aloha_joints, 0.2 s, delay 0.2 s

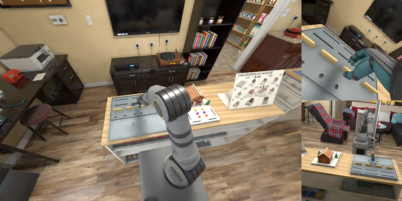R joints -26 24 -10 117 -31 -1 53, 518 150 935, 4 17 -98, 100 1 4, 29, tips 13 19 104, 20 60 105, 5 60 105. Torso joints 586. Base. Camera 16 145 1555, 64 -11 -76, -17 -98 0
[-0.448, 0.425, -0.172, 2.037, -0.550, -0.020, 0.920, 0.36, 0.013, 0.019, 0.104, 0.020, 0.060, 0.105, 0.005, 0.060, 0.105, 0.586, 0.000, 0.000, 0.000]

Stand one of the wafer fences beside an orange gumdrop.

[-0.975, 0.747, -0.448, 1.586, -0.394, 0.340, 1.052, 0.36, 0.013, 0.018, 0.104, 0.020, 0.060, 0.105, 0.005, 0.060, 0.105, 0.586, 0.000, 0.000, 0.000]
